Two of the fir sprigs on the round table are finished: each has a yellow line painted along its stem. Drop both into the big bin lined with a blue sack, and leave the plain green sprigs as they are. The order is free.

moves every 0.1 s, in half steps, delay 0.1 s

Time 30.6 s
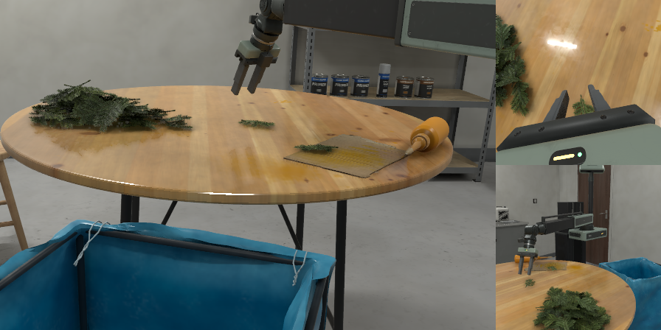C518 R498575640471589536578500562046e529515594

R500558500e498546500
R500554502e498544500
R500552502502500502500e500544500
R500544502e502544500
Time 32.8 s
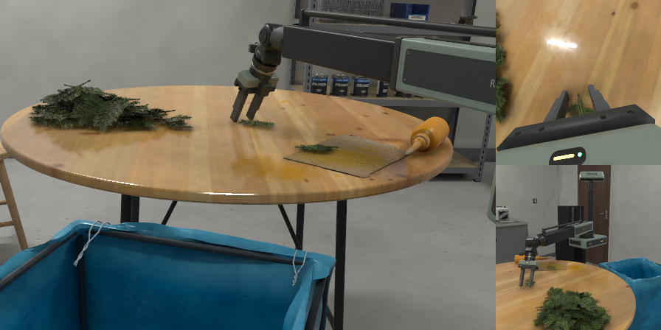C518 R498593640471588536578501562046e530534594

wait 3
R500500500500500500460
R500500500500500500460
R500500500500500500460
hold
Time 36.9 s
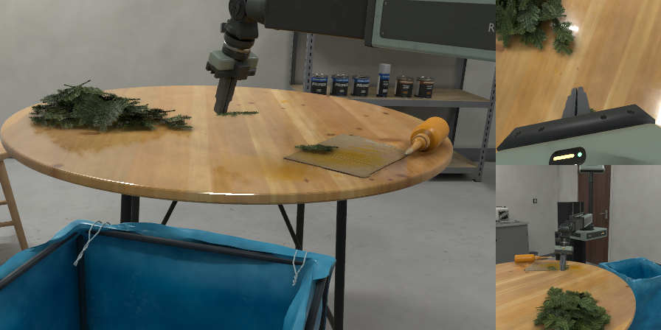C518 R485578580479594527579500562002e516514546

R475506393492500495500
R473504393492498495500
R473504395494498495500
R473506393492500495500
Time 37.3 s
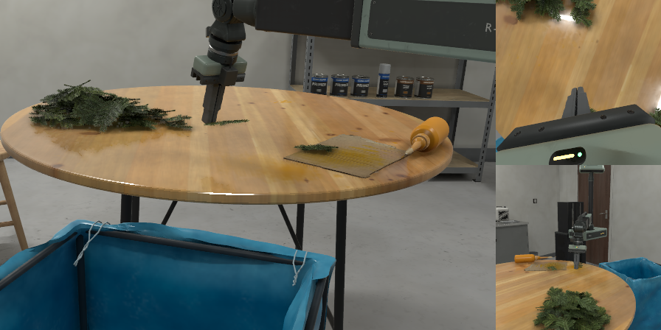C518 R479579554483596522578500562002e509514522

R474506391492500497500
R474504391492500497500
R474504391494500495500
R473504393494500495500
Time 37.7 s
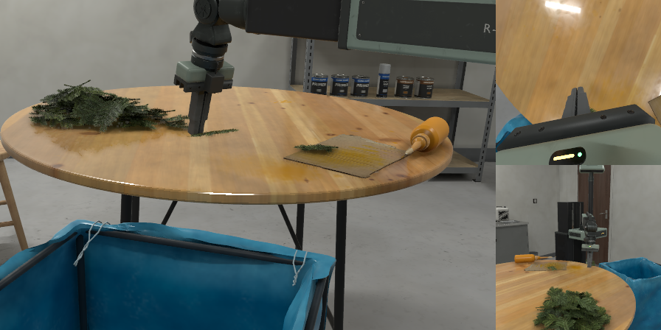C518 R474580533485597519579500562002e505514508

R473504393492500495500
R473504393492500495500
R473504393492500495500
R473502393492500497500
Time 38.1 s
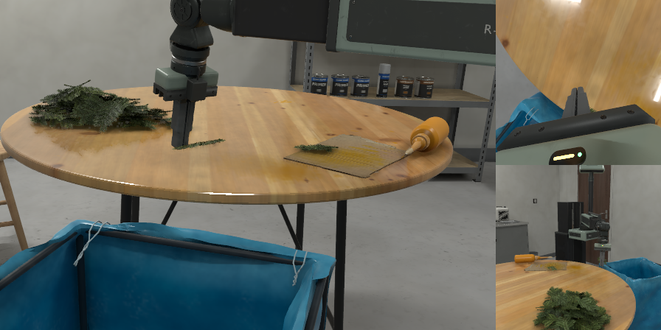C518 R469580509489598515579499562002e499514490

R473502393494500497500
R473502393494500495500
R473502393492500495500
R473502393492500497500
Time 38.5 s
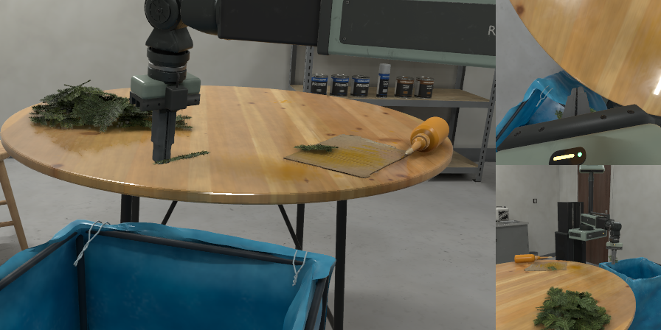C518 R463581485492599511579499562002e493514471

R474502391492500497500
R474502391492498495500
R472502390492498495500
R471502392492500497500
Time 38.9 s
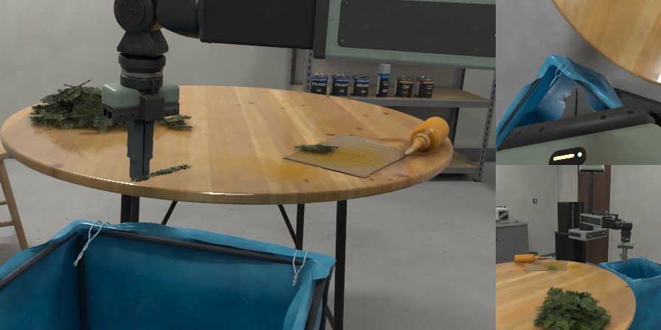C518 R458581462496600507578499562002e486514454

R473500395494500497500
R475500397494500495500
R476500403494500495500
R481500419494500497500
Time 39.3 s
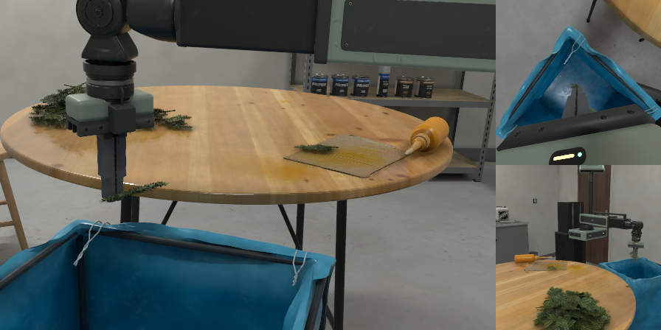C518 R453581439499600503578499562002e479514436

R485500436494500499540
R491500457496500500540
R495500475498500500540
R497500490498500500540
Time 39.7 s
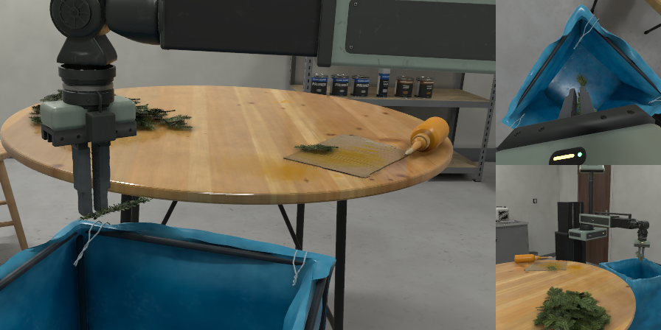C518 R450581427500600501578500562026e475514426

R498500498498500500540
R500500500500500500540
R500500500500500500540
R500500500500500500540
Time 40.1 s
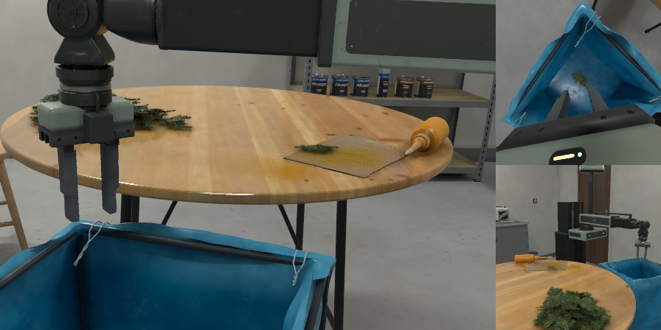C518 R450581426500600500579500562053e475514425

R500500502500500500540
R500500500500500500529
hold
hold
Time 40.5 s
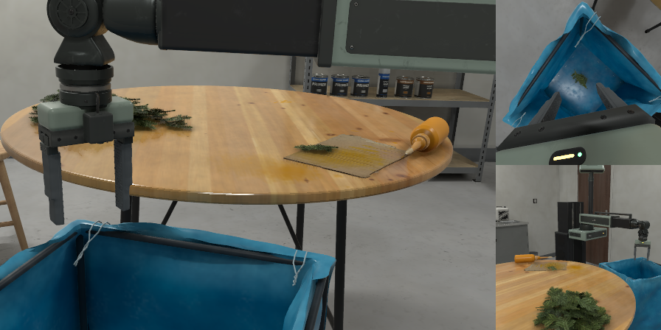C518 R450581426500600500579500562087e475514425

hold
hold
R500496500
R500482500e500482500
R500464500e500466500
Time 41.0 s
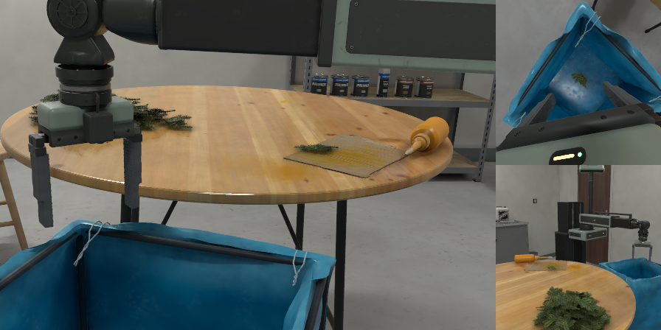C518 R450581426500600500579500562110e475514425

R500452500e500456500
R500446500e500454500
R500448500e500456500
R500456500e500456500
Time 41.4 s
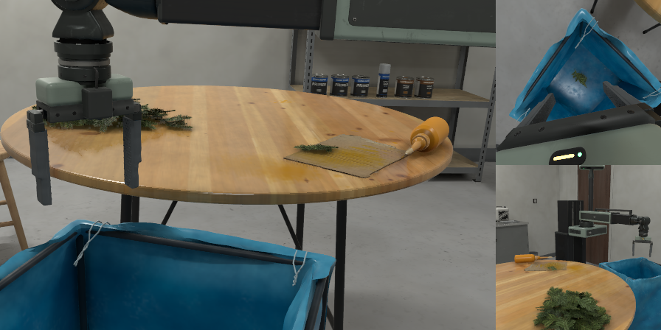C518 R450573426500600500579500562110e475506425

R500470500e500472500
hold
hold
hold
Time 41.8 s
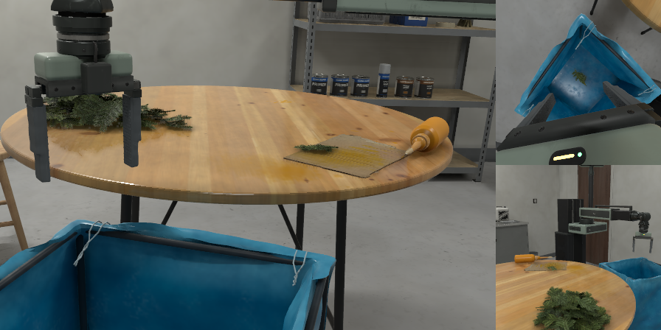C518 R450566426500600500579500562110e475499425

hold
hold
hold
hold
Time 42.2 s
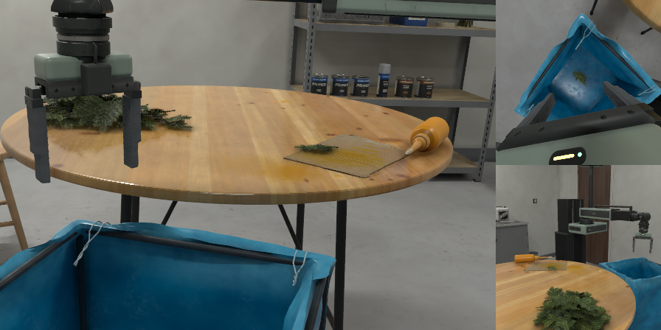C518 R450566426500600500579500562110e475499425

hold
hold
hold
hold
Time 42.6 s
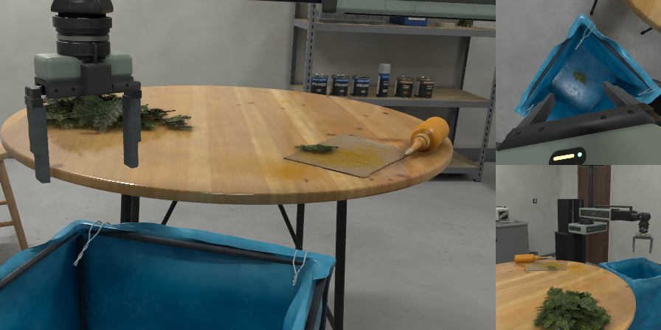C518 R450566426500600500579500562110e475499425

done
